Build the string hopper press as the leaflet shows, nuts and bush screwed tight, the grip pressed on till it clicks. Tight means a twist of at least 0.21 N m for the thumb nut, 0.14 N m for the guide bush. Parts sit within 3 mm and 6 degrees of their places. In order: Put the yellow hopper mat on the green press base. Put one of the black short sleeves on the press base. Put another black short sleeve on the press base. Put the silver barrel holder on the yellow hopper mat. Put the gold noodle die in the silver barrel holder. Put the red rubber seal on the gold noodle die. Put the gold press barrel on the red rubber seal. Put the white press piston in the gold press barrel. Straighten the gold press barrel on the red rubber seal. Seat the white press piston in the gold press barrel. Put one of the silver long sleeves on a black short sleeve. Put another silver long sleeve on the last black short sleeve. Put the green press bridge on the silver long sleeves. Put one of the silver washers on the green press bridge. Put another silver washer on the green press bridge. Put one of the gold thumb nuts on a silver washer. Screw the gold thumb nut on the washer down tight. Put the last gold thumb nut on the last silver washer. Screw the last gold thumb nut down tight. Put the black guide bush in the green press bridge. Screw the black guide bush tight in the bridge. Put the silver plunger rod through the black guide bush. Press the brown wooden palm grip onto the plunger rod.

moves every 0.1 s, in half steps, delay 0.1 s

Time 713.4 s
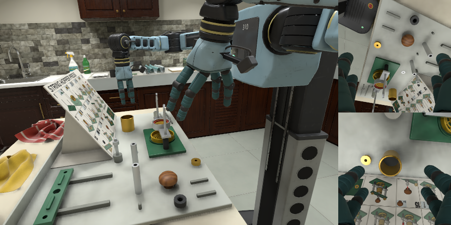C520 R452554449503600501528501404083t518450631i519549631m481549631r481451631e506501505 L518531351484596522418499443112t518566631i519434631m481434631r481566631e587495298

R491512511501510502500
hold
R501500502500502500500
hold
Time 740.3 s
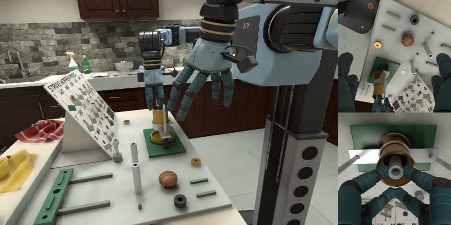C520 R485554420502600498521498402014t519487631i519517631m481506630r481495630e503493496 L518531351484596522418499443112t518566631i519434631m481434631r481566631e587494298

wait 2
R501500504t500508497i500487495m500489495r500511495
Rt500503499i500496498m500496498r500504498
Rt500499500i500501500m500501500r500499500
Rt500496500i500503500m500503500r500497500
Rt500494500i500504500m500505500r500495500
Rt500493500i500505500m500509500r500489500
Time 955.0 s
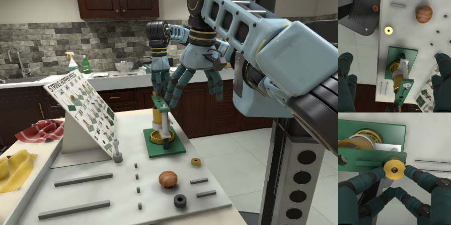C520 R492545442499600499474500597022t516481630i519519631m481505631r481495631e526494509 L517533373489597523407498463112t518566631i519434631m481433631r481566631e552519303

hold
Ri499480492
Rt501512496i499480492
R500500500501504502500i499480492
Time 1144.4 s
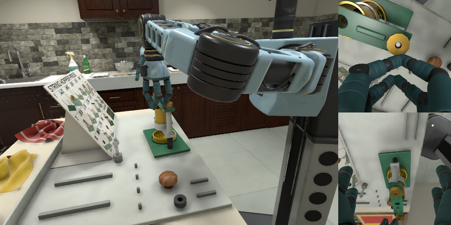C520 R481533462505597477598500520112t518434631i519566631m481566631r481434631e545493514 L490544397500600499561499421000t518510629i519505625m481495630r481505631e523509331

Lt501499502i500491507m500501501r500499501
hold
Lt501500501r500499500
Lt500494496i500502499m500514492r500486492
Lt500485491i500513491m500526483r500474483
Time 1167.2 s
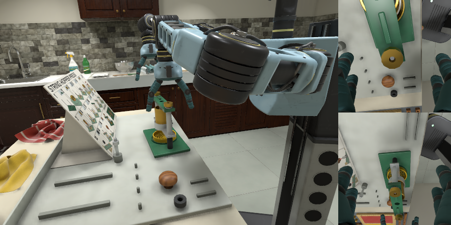C520 R482533462505597477598500520112t518434631i519566631m481566631r481434631e545493514 L499545397502600499600499508112t519565631i519435631m481434631r481565631e526510327

L516488433501480502500
L521486411500474500500t500498500i500501500m500502500r500499500
L519492399500468500500t500493502i500511503m500511503r500489503
L518502395500464500500t500496500i500504500m500504500r500496500
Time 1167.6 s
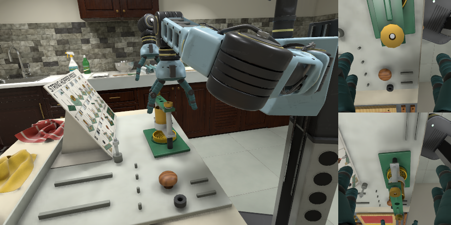C520 R482533462505597477598500520112t518434631i519566631m481566631r481434631e545493514 L502543386500600500598500520112t519565631i519435631m481435631r481565631e534511317

L516518396498464499500t500496499i500503499m500503499r500497499
L514530394498462499500t500493499i500506498m500506498r500494498
L514538394498462499500t500490499i500509499m500509499r500491499
L513544392500462500500t500488500i500511500m500511500r500489500
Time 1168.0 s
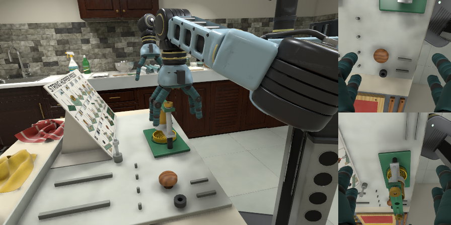C520 R482533462505597477598500520112t518434631i519566631m481566631r481434631e545493514 L504546370501600500593499537101t519559631i519441632m481441631r481559631e545513309

L515550398500462500500t500488498i500511499m500512499r500489499
L514558403498462501500t500488491i500511494m500512494r500488494
L513568415498464499500t500485485i500512488m500512488r500488488
L512576424498464499500t500485484i500517483m500516483r500483483
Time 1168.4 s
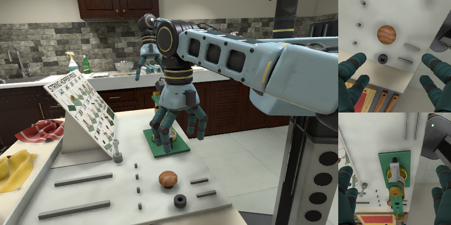C520 R482533462505597477598500520112t518434631i519566631m481566631r481434631e545493514 L506554352501600501582499557072t519543629i519455630m481455630r481545630e562517302

L509584435498466501500t500492491i500513487m500513487r500487487e556510491
L508588446498470501500t500498499i500507497m500507497r500493497
L506586463498480501500t500498498i500503496m500503496r500497496
L506576477t500495497i500506498m500505498r500495498
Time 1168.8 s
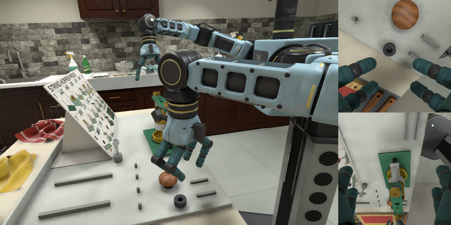C520 R482533462505597477598500520112t518434631i519566631m481566631r481434631e545494513 L507569340501600501569499573043t519530615i519470616m481471615r481529616e572518299

L506562490499496502500t500489494i500515493m500515493r500485493
L503544497t500499499i500502499m500502499r500499499
L502524501t500495497i500508494m500508494r500492494
Lt500505501i500493500m500493500r500507500
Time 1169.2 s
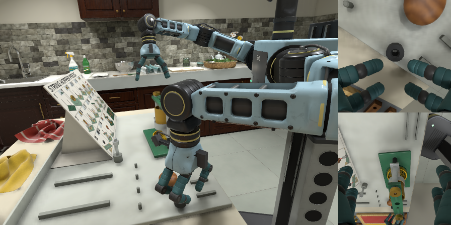C520 R482533462505597477598500520112t518434631i519566631m481566631r481434631e545494513 L507580337501600500565499576027t519522611i519480612m481479612r481521612e574518299

L502502501500500500500
hold
hold
hold
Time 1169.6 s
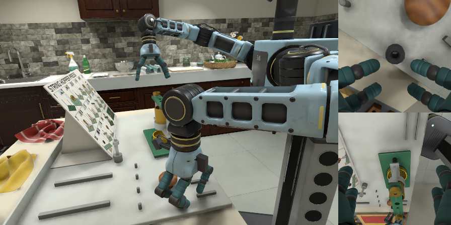C520 R482533462505597477598500520112t518434631i519566631m481566631r481434631e545494513 L507582337501600500565499576036t519527611i519474612m481474612r481526612e574518299

hold
hold
L501498504
hold
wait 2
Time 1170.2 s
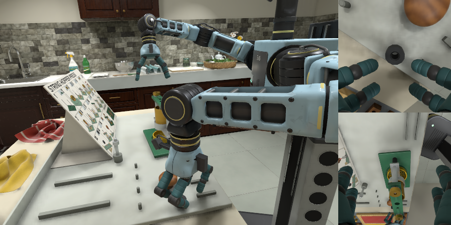C520 R482533462505597477598500520112t518434631i519566631m481566631r481434631e545494513 L507582337501600500565499576038t519527612i519473612m481473612r481527612e574518299

L502502501
L502506501
L502514501
L504520501
L504524499
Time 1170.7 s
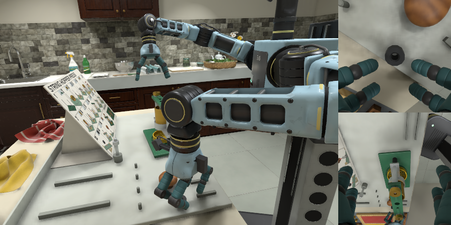C520 R482533462505597477598500520112t518434631i519566631m481566631r481434631e545494513 L507583337501600500565499576038t519527612i519473612m481473612r481527612e574518299

L504524499
L502522501
L502518501
L502512501
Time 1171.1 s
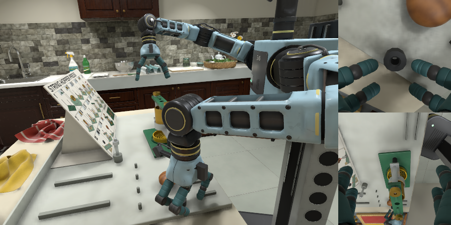C520 R482533462505597477598500520112t518434631i519566631m481566631r481434631e545494513 L507587337501600500565499576038t519527612i519473612m481473612r481527612e573518299

L504508501
L504504501
hold
L502500501
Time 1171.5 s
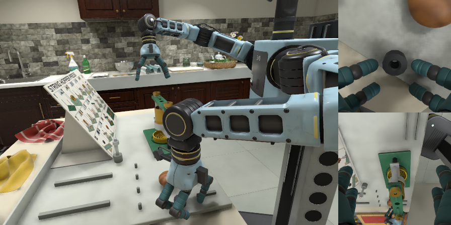C520 R482533462505597477598500520112t518434631i519566631m481566631r481434631e545494513 L508589337501600500565499576038t519527612i519473612m481473612r481527612e573519299

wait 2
Lt500497498i500502498m500503498r500498498
hold
Lt500497498i500502498r500498498
Lt500497499i500503498m500503498r500497498
Lt500496499i500504499m500503499r500496499
Lt500495499i500504499m500504499r500496499
Lt500495500i500505500m500505500r500495500
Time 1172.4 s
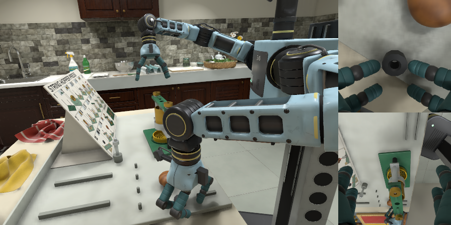C520 R482533462505597477598500520112t518434631i519566631m481566631r481434631e545494513 L508589337501600500565499576029t519522609i519477609m481477609r481523609e573519299

Lt500501500i500501500m500505500r500495500
Lt500501500m500505500r500495500
Li500500499m500505500r500495500
Lm500505500r500495500
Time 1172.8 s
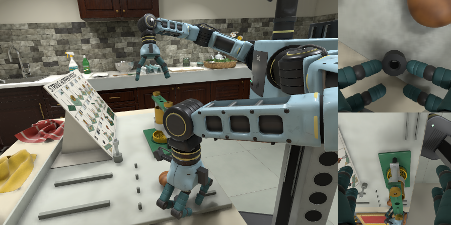C520 R482533462505597477598500520112t518434631i519566631m481566631r481434631e545494513 L508589337501600500565499576027t519521609i519478610m481482609r481518609e573519299

Lm500505500r500495500
Lm500505500r500495500
Lm500505500r500495500
Lm500505500r500495500
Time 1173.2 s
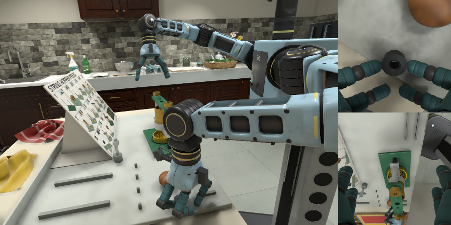C520 R482533462505597477598500520112t518434631i519566631m481566631r481434631e545494513 L508589337501600500565499576028t519521609i519477609m481488609r481512609e573519299

Lm500505500r500495500
Lm500505500r500495500
Li500501499m500501499r500499499
Lt500497498i500504498m500502497r500498497
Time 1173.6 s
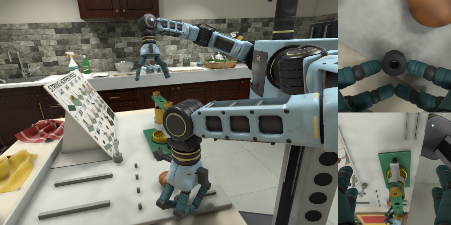C520 R482533462505597477598500520112t518434631i519566631m481566631r481434631e545494513 L508589337501600500565499576028t519521609i519477609m481493609r481507609e573519299

Lt500495497i500507496m500504495r500496495
Lt500495497i500508496m500505495r500495495
Lt500495498m500505497r500495497
hold
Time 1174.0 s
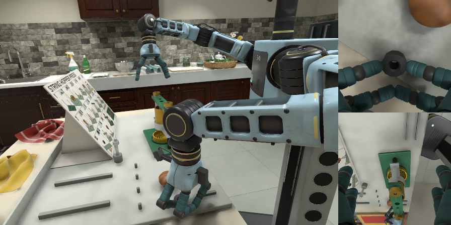C520 R482533462505597477598500520112t518434631i519566631m481566631r481434631e545494513 L508589337501600500565499576025t519520608i519479608m481494607r481506607e573519299

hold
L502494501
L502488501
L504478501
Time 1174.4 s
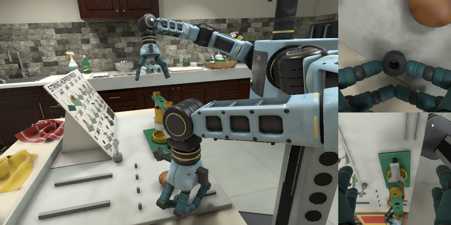C520 R482533462505597477598500520112t518434631i519566631m481566631r481434631e545494513 L508589337501600500565499576024t519519608i519479608m481494607r481506607e573518299

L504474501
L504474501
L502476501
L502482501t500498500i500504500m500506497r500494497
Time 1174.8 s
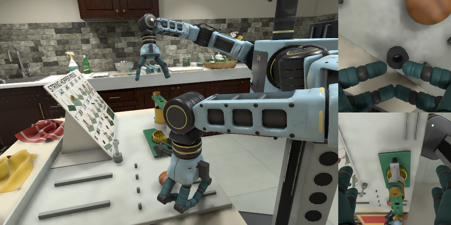C520 R482533462505597477598500520112t518434631i519566631m481566631r481434631e545494513 L508585337501600500565499576015t519516607i519484605m481494607r481506607e574518299

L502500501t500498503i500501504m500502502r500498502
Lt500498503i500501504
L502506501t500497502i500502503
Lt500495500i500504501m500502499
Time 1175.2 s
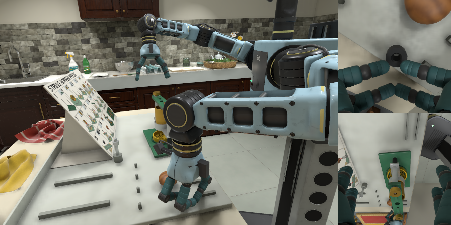C520 R482533462505597477598500520112t518434631i519566631m481566631r481434631e545494513 L508585337501600500565499576010t519513609i519487609m481494611r481507611e574518299

Lt500495500i500504501
Lt500499500i500501500m500498498r500502498
Lt500514500i500487500m500483498r500517498
Lt500519503i500483503m500479502r500521502
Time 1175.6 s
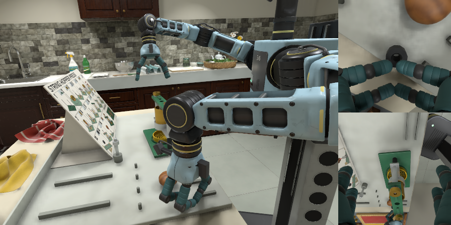C520 R482533462505597477598500520112t518434631i519566631m481566631r481434631e545494513 L508585337501600500565499576009t519513609i519487609m481490610r481510610e574518299

Li500485503
Lm500490502
hold
hold
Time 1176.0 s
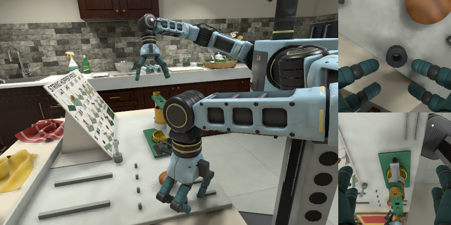C520 R482533462505597477598500520112t518434631i519566631m481566631r481434631e545494513 L508585337501600500565499576039t519528612i519473612m481473612r481527612e574518299

Lr500501500
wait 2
L503502503
L504508505
L504514507
L504520507
L504522505
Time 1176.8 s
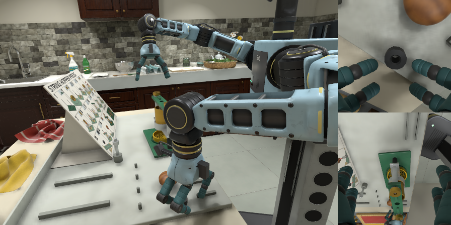C520 R482533462505597477598500520112t518434631i519566631m481566631r481434631e545494513 L508586337501600500565499576039t519528612i519473612m481472612r481528612e574518299

L503520503
L502514501
L502510499
hold
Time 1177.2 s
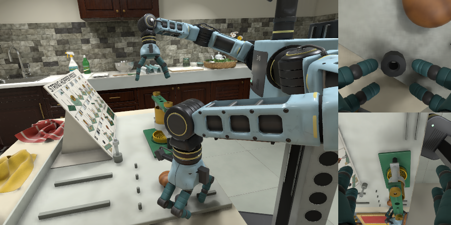C520 R482533462505597477598500520112t518434631i519566631m481566631r481434631e545494513 L508590338501600500565499576039t519528612i519473612m481472612r481528612e573518299

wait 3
Lt500497497i500502497m500503497r500498497
hold
Lt500497498i500502498r500497498
Lt500496499i500504499m500504499r500496499
Lt500495499i500504499m500505499r500496499
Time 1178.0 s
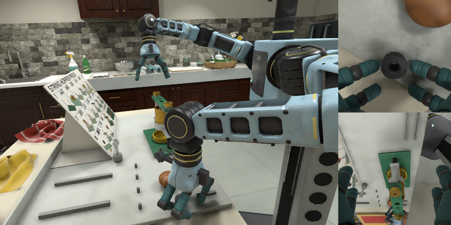C520 R482533462505597477598500520112t518434631i519566631m481566631r481434631e545494513 L508591338501600500565499576034t519525609i519475610m481475609r481526610e573518299

Lt500495500i500504500m500505500r500496500
Lt500495500i500505500m500505500r500494500
Lt500501500i500501500m500505500
Li500500499m500505500r500495499
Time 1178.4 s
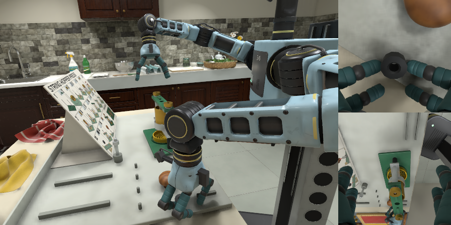C520 R482533462505597477598500520112t518434631i519566631m481566631r481434631e545494513 L508591338501600500565499576026t519520609i519478610m481480609r481521610e573518299

Lm500505500r500494499
Lm500505500
Lm500505500r500495500
Lm500505500r500495500
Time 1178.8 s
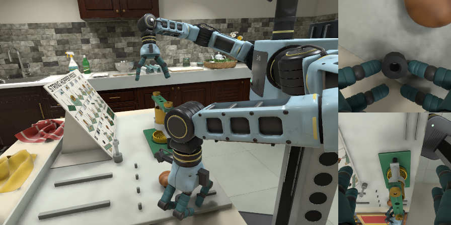C520 R482533462505597477598500520112t518434631i519566631m481566631r481434631e545494513 L508591338501600500565499576028t519522609i519478609m481486609r481515609e573518299

Lm500505500r500495500
Lm500505500r500495500
Lm500505500r500495500
Lm500505500r500495500
